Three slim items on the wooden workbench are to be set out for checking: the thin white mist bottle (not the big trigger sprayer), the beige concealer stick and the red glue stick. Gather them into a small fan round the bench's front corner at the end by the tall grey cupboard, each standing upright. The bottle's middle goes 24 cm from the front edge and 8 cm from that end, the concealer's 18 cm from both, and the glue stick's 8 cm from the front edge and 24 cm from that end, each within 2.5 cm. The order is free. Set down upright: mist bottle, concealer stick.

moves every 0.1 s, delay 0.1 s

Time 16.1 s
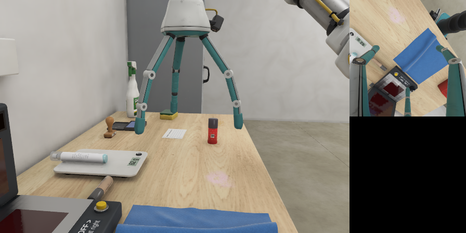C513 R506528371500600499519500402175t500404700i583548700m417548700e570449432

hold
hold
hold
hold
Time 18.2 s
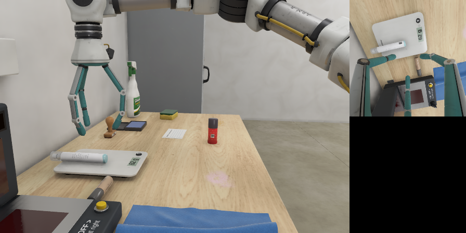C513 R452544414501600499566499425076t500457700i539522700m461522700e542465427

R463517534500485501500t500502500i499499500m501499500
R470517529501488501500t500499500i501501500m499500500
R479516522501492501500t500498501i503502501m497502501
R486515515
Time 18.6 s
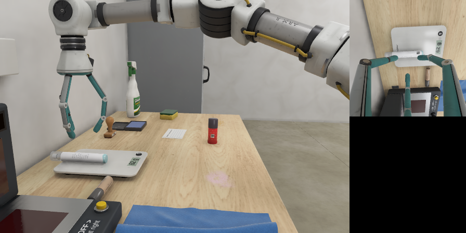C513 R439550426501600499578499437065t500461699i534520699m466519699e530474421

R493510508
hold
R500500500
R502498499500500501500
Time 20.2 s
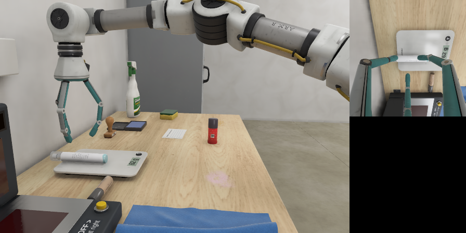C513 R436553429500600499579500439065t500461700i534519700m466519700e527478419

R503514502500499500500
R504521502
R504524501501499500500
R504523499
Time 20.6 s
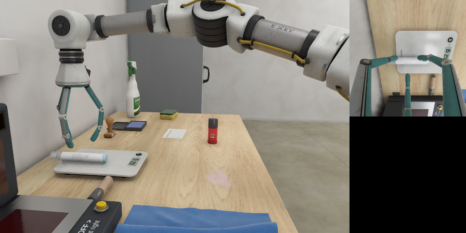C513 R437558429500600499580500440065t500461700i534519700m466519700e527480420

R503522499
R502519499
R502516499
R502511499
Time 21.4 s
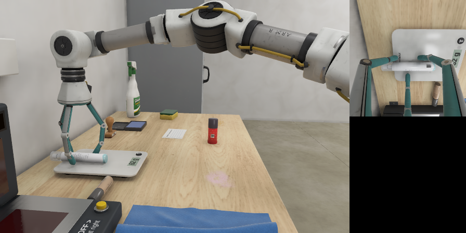C513 R437568430500600500580500440065t500461700i534519700m466519700e527483421

hold
Rm507496500
hold
Rm507496500
Rm507496500
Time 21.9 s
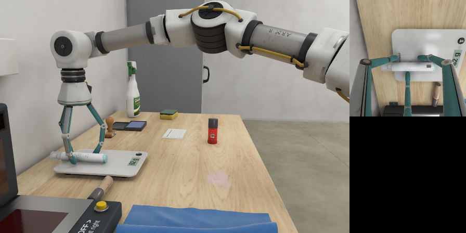C513 R437569430500600500580500440060t500461700i534519700m472516700e527483422

Rm507496500
Rm507496499
Rm507496499
Rm507496499
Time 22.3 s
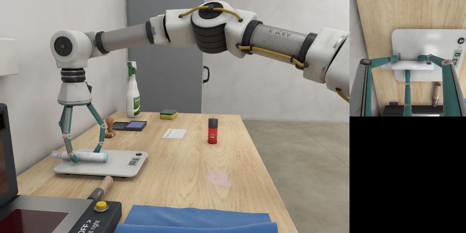C513 R437569430500600500580500440054t500461700i534519700m481511699e527483422

Rm506496499
Rm506496499
Rm506496499
hold
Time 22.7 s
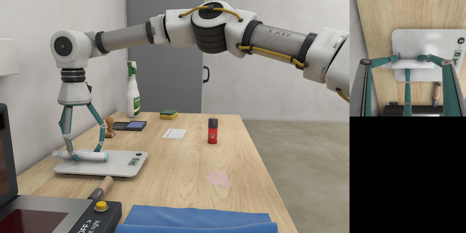C513 R437569430500600500580500440051t500461700i534519700m486508699e527483422

Rm505497499
Ri498501500
R502495499
R502490499
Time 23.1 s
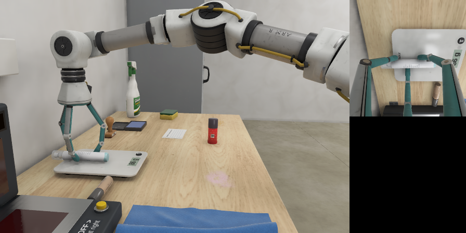C513 R437569430500600500580500440050t500461700i535519700m486508699e527483422

R502482499
R502474498
R502470498
R502469498
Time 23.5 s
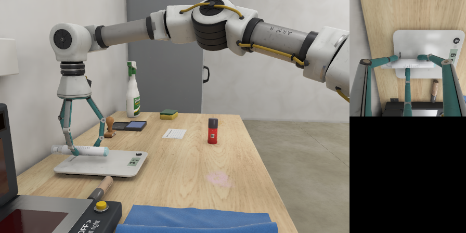C513 R437563430500600500580500440050t500461700i535519700m486508699e527482421

R502476498
R502485498
hold
hold
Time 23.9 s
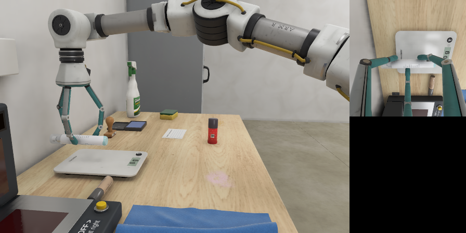C513 R437556429500600500580500440050t500461700i535519700m486508699e527479420

hold
R506490505
R509482512501500501500
R517475524504502501500
R524473533508503502500e521489518
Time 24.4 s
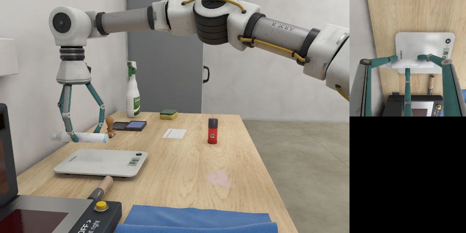C513 R438553432499600501580501440050t500461700i535519700m486508699e530477422

R530473542511505503500e531484523
R533474548514505505500e537483527
R536474552516506507500
R538475553517506508500
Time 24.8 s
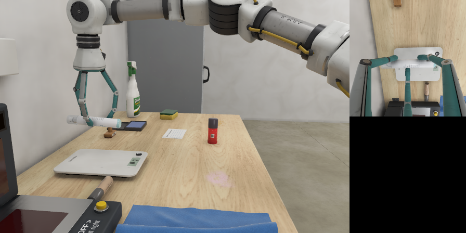C513 R447545447495599513576512437050t500461700i535519700m486508699e543470430

R538477554517507509500
R539479554517507510500
R539482555516507511500
R540483556516506512500
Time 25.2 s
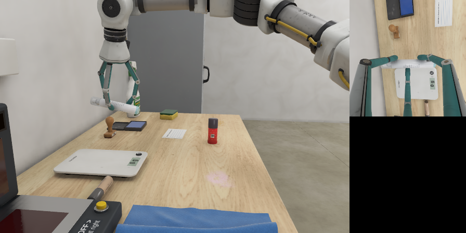C513 R457538464488595530570530435050t500461700i535519700m486508700e556466438

R540486557515506513500
R539488557515506515500e556511524
R538489556514505516500e557509519
R538489556514505517500
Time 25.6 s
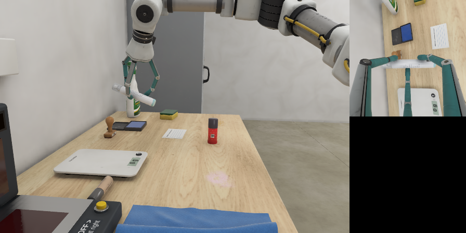C513 R469533485477585547559551438050t500461700i535519700m486508700e576468447

R539489556513504517500
R540491557512504518500
R541493557511503519500
R541494557510503521500
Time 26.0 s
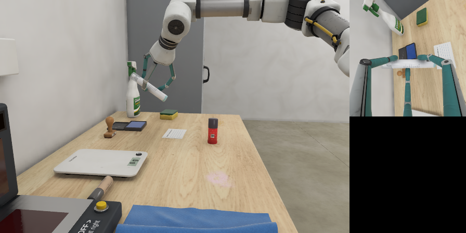C513 R480529505464571561544570445050t500461700i535519700m486508700e596468450

R541496558510502522500
R540498560509501522500
R539500560508500522500
R540501560507499523500
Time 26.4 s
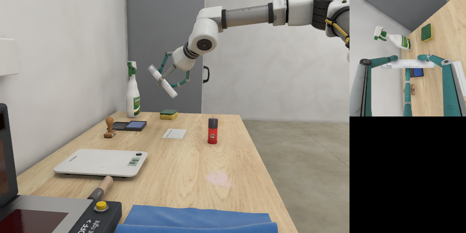C513 R494527528448550570521586454051t500461700i535519700m486508700e617470450

R540503560506498523500
R541505560505497524500
R540509560505497523500
R539513560504496523500
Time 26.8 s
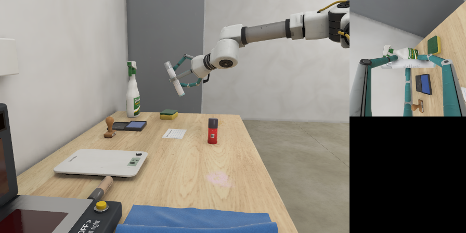C513 R505526546437532571501591460051t500461700i535519700m486508699e626479451

R536517557503496521500
R533520555502496520500
R530523550502496517500
R528526544502497514500
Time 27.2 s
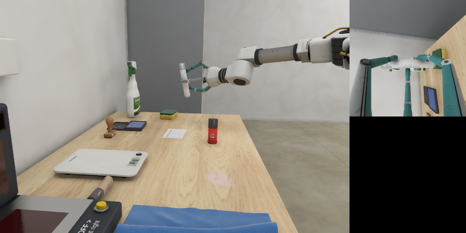C513 R516530566429513569480590462051t500461700i535519700m486508699e631496454

R524529536502497511500
R519531529501498508500
R514532521
R510532515
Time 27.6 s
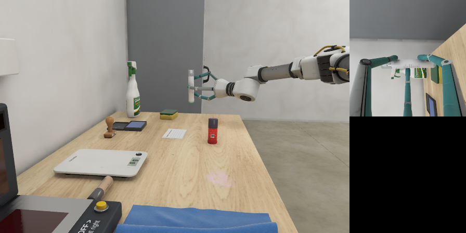C513 R525540580425501566468587463050t500461700i535519700m486508699e623508457

R506529508
R504527504
R501523500
R501520498
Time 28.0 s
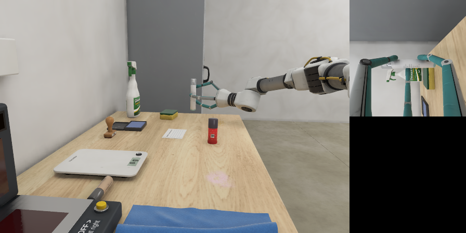C513 R527550584425499566467587463050t500461700i535519700m486508699e616515459

R500515497
R501510496
R501505496
R501502496
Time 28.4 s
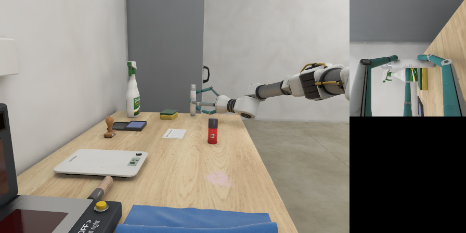C513 R527557585425499566467587463050t500461700i535519700m486508699e614520459

hold
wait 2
R501498497i499501500m503499499
R501497497t500501500i500501500m501500500
Rt500499500i501501500m499501500
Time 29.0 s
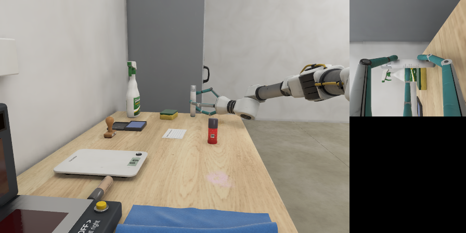C513 R527557584425500566467587463051t500460700i535519700m486508699e614520459

Rt500498500i502501500m499501500
Rt500497500i502501500m498501500
Rt500497500i503502500m498501500
Rt500492500i506504500m490505500
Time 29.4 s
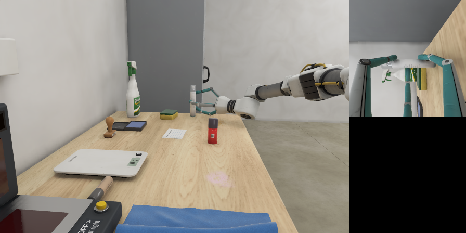C513 R527557585425500566467587463055t500458700i536520700m484509700e614520459

Rt500489500i508506500m482510500
Rt500492500i505504500m480511500
Rt500498500i501501500m485509500
R502498496t500502500i498499500
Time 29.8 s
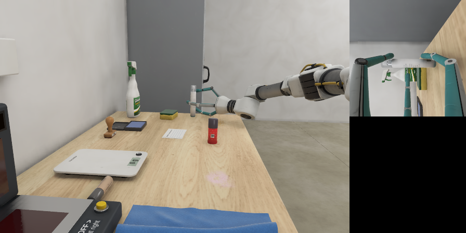C513 R527557584425500566467587463083t500447700i544525700m465520700e614520459

Rt500503500i497499500
R507498492t500504500
R514498486
R523496478t500502500
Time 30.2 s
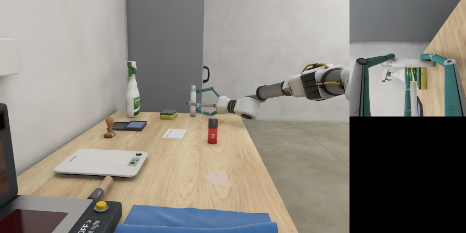C513 R528557584425500566467587463082t500451700i541524700m460523700e615520459

R531490471
R523481463499500501500
R503473455498499502500
R479470449496498504500
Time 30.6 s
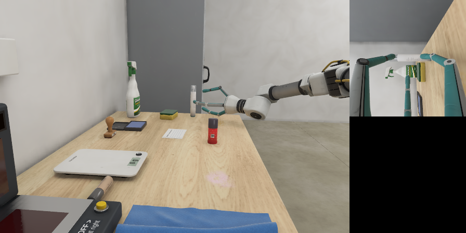C513 R536554575425500567467586463081t500452700i541524700m460523700e631517455

R462473448493497504500
R453478448491497504500
R448482448488497502500
R446486447486497501500
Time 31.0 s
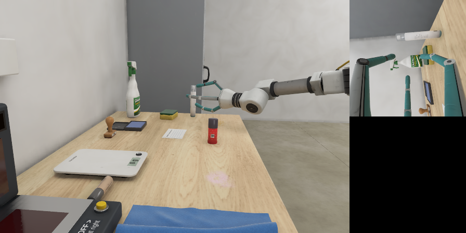C513 R522546556424503565464581453081t500452700i541524700m460523700e642518450

R447489446484497500500e491515503
R449491445482498498500e488519503
R450490444481498497500e482518507
R451490443480499496500e476512509
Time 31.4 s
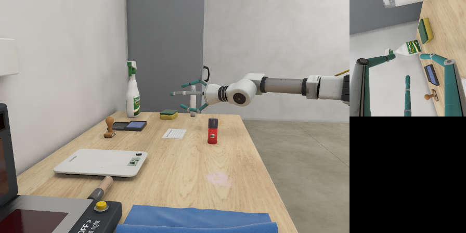C513 R507544541422514562465572440081t500452700i541524700m460523700e641524450

R452491441480499495500e471505511
R453493441479500494500
R457494441479501493500
R459495440478502492500
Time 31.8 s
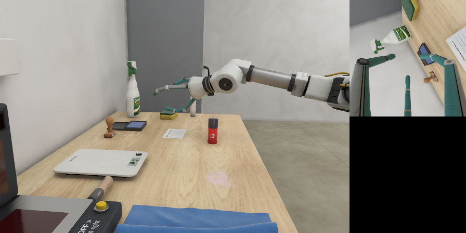C513 R491543522423532556469557424081t500452700i541524700m460523700e633528453

R460495438478503492500
R461495437478503491500
R463495435479504490500e445482512
R465496434479505489500e440482509
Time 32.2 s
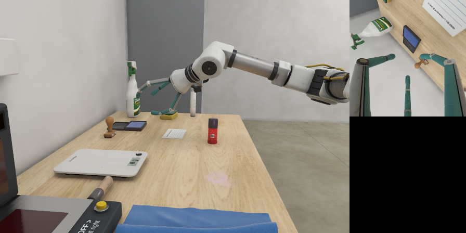C513 R476543499430554546470537412081t500452700i541524700m460523700e614521458

R468497433479506489500
R472498434479506488500
R476499433480507488500
R478500433481507487500
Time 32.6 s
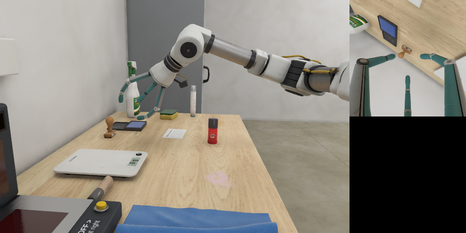C513 R467544480439570537468521408081t500452700i541524700m460523700e600516460

R479501432482508486500
R480501431482509485500
R482501430483509485500
R485501429484509485500
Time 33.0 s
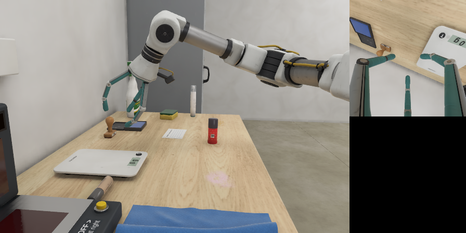C513 R460546457454585526462507408081t500452700i541524700m460523700e580509458

R489502429485509485500
R492503428487509484500
R494505428488510484500
R496507427489509484500e451486473
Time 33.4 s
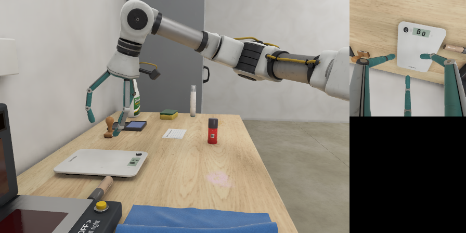C513 R457548433472595514453500412081t500452700i541524700m460523700e560504452

R500508427490509485500e457487473
R504508429491508486500
R509509434493508487500
R511509441494506489500
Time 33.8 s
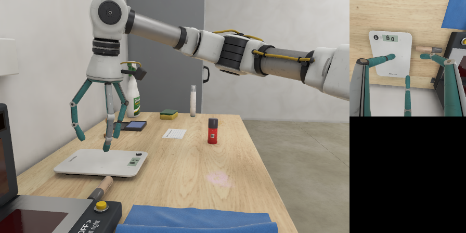C513 R458551408490599505444499417081t500452700i541524700m460523700e545500443

R513511449496504492500
R512511459497503495500
R510512469
R507510479
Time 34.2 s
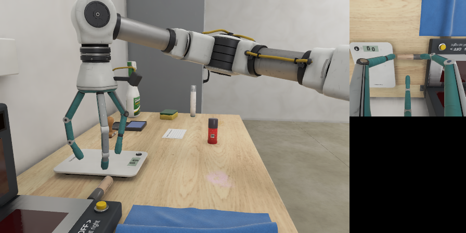C513 R462556391500600501439501421081t500452700i541524700m460523700e536500436

R504506489
hold
hold
R501499499
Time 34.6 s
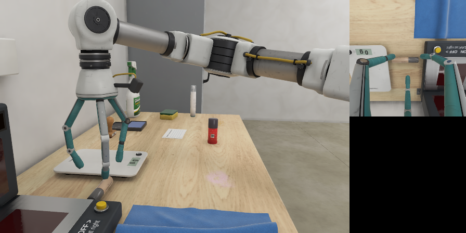C513 R463558388500600501439500421081t500452700i541524700m460523700e536501436

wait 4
R500499500
hold
hold
hold
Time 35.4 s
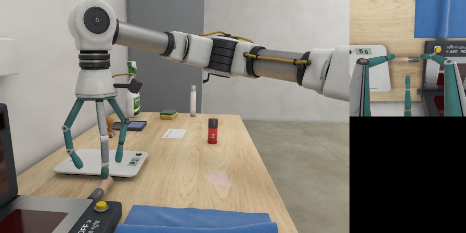C513 R462558388500600501439500421081t500452700i541524700m460523700e536501436

hold
R501506496502499500500t500506500i495497500m505497500
R501513494504499500500t500511500i490494500m510494500
R501521493505499499500t500512500i490494500
R501524494505499499500t500505499i494496499m506496499
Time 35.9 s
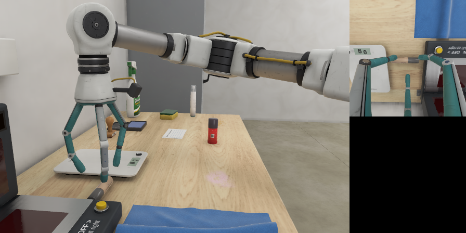C513 R462561387500600503439503420065t500461700i534520700m467519700e535501435

R501524497504499500500t500502500m502499500
R501522499t500501500m501500500e498505499
R501518499e501503501
R501514499
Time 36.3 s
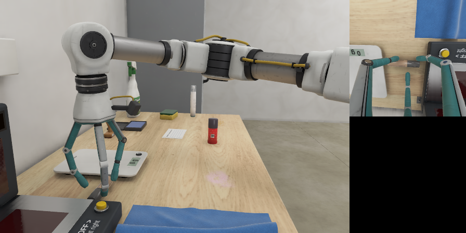C513 R462570387501600508440506420056t500465700i530517699m470517700e534503434

R501511499
R502508499
R501505499
hold
